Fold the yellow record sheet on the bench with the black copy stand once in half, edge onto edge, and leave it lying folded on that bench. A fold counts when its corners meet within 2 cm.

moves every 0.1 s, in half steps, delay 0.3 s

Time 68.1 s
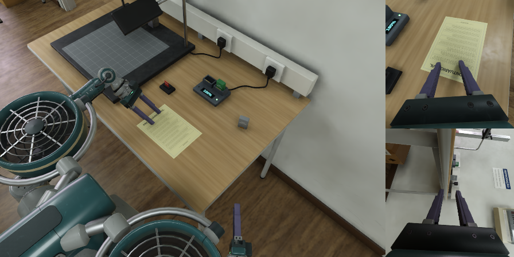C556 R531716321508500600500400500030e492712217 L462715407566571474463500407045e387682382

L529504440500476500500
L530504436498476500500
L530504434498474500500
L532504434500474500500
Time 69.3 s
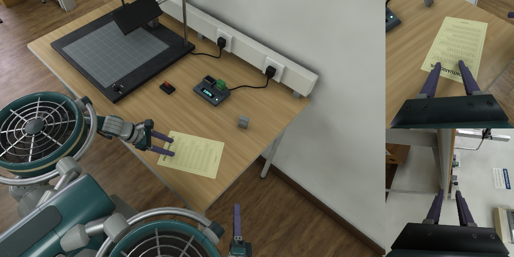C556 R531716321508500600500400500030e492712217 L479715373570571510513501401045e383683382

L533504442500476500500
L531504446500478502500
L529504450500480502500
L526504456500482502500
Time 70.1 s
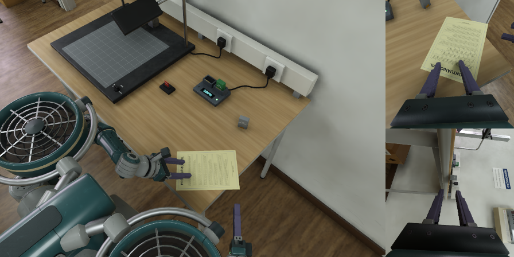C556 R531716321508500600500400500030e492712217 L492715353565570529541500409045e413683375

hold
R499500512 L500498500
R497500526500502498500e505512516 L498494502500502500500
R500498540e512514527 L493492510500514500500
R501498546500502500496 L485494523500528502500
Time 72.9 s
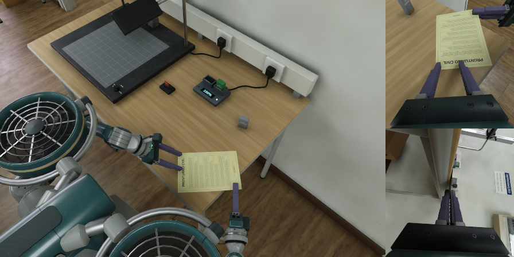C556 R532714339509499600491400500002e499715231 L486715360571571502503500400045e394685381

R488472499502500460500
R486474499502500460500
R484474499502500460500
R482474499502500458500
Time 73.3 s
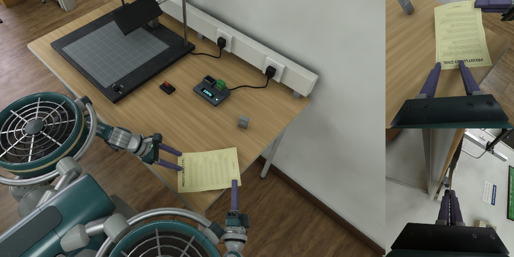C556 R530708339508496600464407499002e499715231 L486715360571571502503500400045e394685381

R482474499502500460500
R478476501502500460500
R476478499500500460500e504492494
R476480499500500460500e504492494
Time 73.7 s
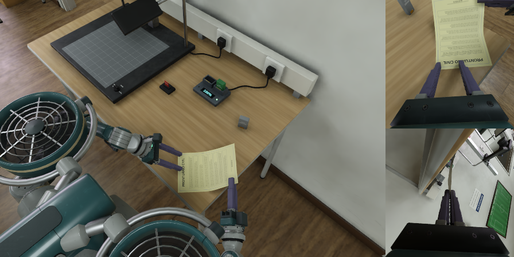C556 R528703339507493600440420498002e499715230 L486715360571571502503500400045e394685381

R474482497502498460500e500496494
R474484499502498460500e496502498
R472486500502500460500
R472486500502500458500
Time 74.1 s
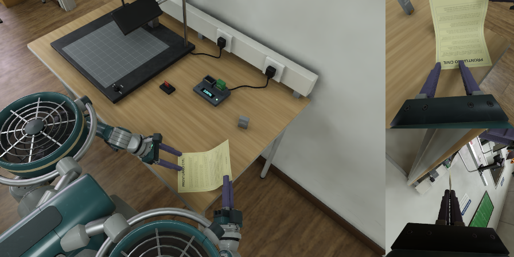C556 R523698339505491599421439498002e499714229 L486715360571571502503500400045e394685381

R470488498502500460500
R470490498502500460500
R468492500502500460500
R470494500502498460500
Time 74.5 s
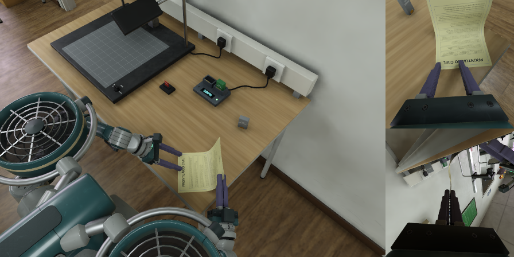C556 R518696339502489599407463497002e498714228 L486715360571571502503500400045e394685381

R468498500500498460500
R468500498500500460500
R468502498500500458500
R468502498500500458500
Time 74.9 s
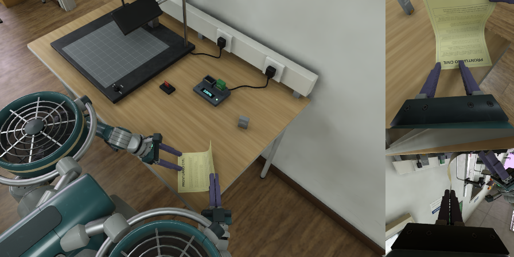C556 R512694339498488599401489497002e497715228 L486715360571571502503500400045e394685381

R470502500498498460500
R470504500498498460500
R470506500496498460500e510484491
R470510498496498458500e510482491
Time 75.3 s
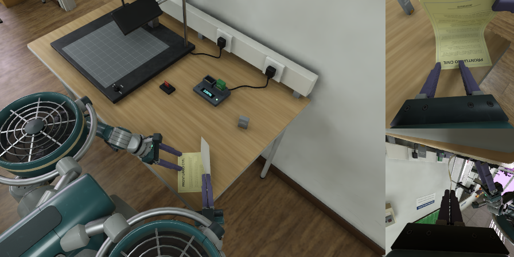C556 R506694339495489599401517497002e497715227 L486715360571571502503500400045e394685381

R472510498494498458500
R472510500494498458500
R474512499494498458500
R474514499494496458500
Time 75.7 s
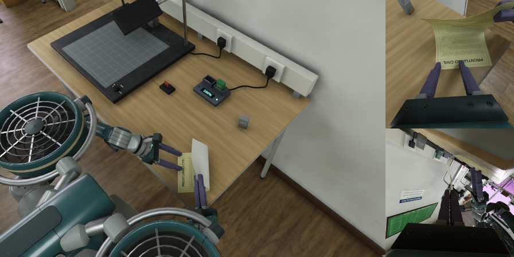C556 R500695339492493599410542495002e498712225 L486715360571571502503500400045e394685381

R476516497494496460500
R478516499494494458500
R480520499494494460500
R480520499494494458500
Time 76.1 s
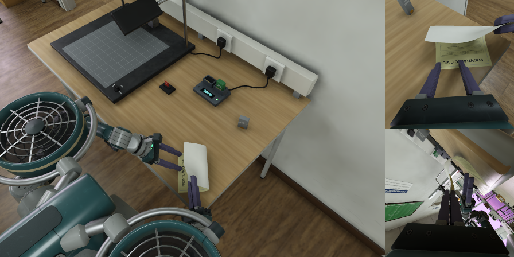C556 R495698338489500599425566492002e499711225 L486715360571571502503500400045e394685381

R482522497494494458500
R484522499494494458500
R488524499494494458500
R488526499496492460500
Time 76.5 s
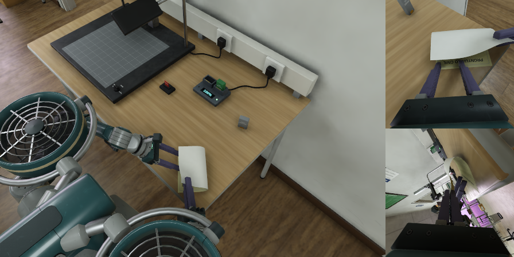C556 R491701338486507599446583486002e500710225 L486715360571571502503500400045e394685381

R490528499496492460500
R494528498498492460500
R494528500498492460500
R498528500498492462500
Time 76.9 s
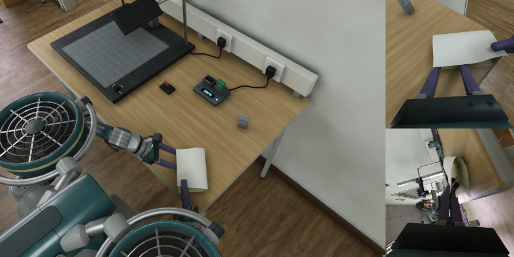C556 R489706338485515598472594481002e501708225 L486715360571571502503500400045e394685381

R498522500499496476500
R500516498499498490500
R498510498
R500508498
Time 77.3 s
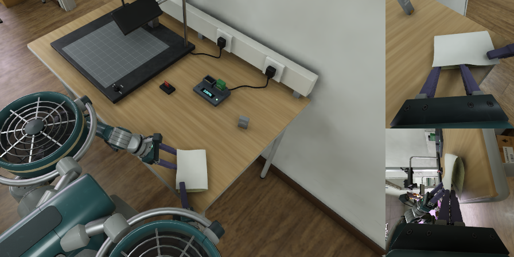C556 R487711338485520597499598479002e502706225 L486715360571571502503500400045e394685381

R500504500500500500500
hold
hold
hold
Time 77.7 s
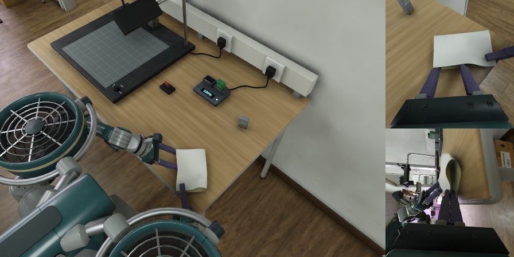C556 R487713338485521597503598479002e502706225 L486715360571571502503500400045e394685381

Le504520498
Le510540493
Le517556487
Le519560483
Le521562479
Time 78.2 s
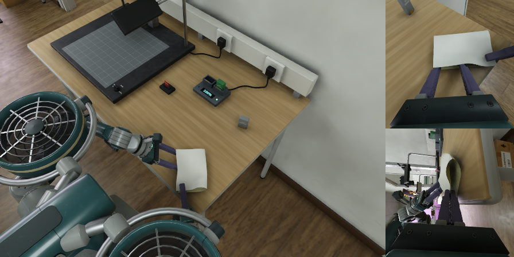C556 R487713338485520597503598480002e502707225 L486715360571571502503500400045e394685381

Le521558477
Le524558473
Le526556468
Le528552464
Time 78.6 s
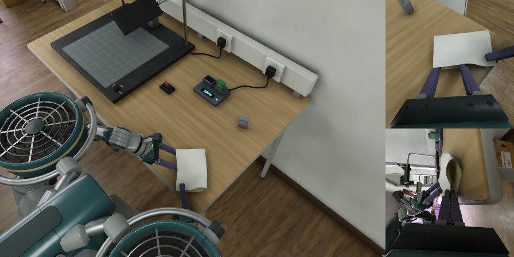C556 R487713338485521597503598480002e502707225 L486715360571571502503500400045e397696378

L490502499500506506500
L478496497499516512500
L464478498501524518500
L456456499501526522500
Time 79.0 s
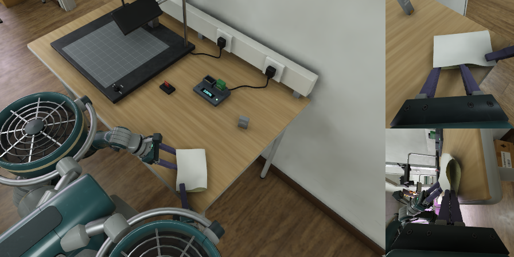C556 R487713338485521597503598480002e502707225 L486715360571571502503500400045e402706373

L466438500503522526500e541440512
L484428499503518526505e570434496
L522432493503510522500e575424488
L555446487503498518500e563406486
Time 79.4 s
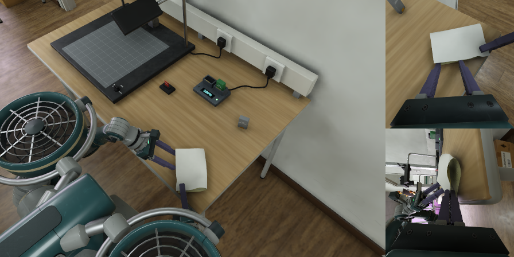C556 R487713338485520597503598480002e502706225 L480711360563577493490500401045e403702374

L583470485503486514500e553404481
Re500500500 L593492485503478510500e552418469
L592514489500474506500e550450461
L582534491500474504500
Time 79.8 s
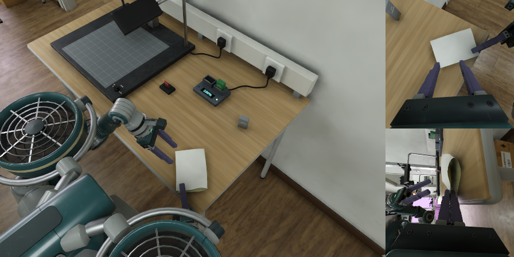C556 R487713338485521597503598480002e502707225 L483698359550586491482500402050e416687373

L562550494500480502500
L540558496502486498500
L520560499
L510556501
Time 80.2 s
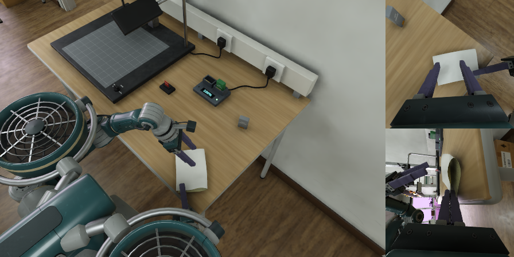C556 R487713338485520597503598480002e502707225 L499699356544590498497499400050e426675366

L504546502
L502534500
L500522498500500500500
L500514500
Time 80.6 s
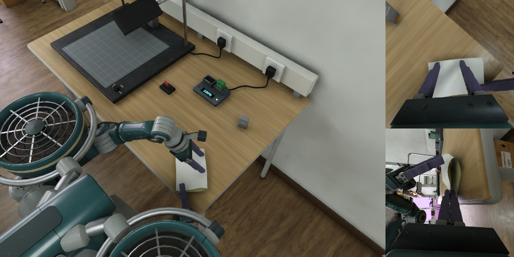C556 R487713338485521597503598480002e502707225 L505710356545589501503500400050e429680364

L500508500
hold
hold
hold
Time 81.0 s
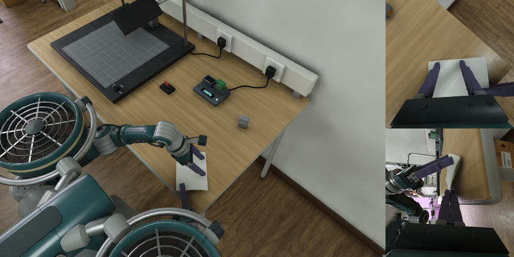C556 R488713338485520597503598480002e502707225 L505715356545589501503500400050e428683364

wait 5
L500486500
L498468502502500498490
L490450505501510490490
L478446509501522480490
L461456518498530472488
L447472523496532470488
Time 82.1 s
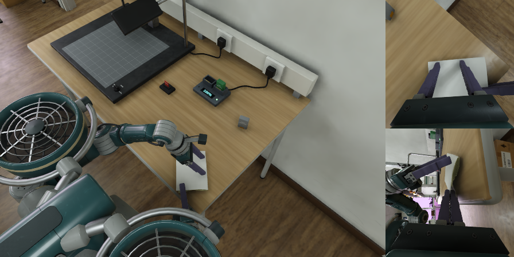C556 R488713338485520597503598480002e502707225 L505712356545589501503500400050e428682364

L439492525494532472500
L443506525492532472496
L455522521490532473500
L471534514490530473500
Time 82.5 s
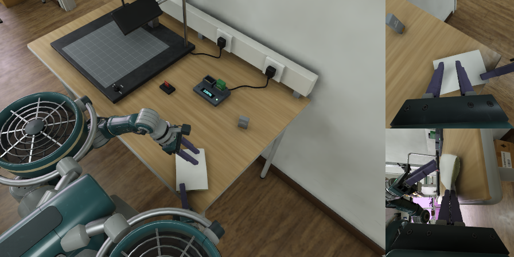C556 R488713338485521597503598480002e502707225 L499704359559581492486501401028e417685373

L484540507491530474500
L492538502489528477500
L498532500491520484500
L500524498
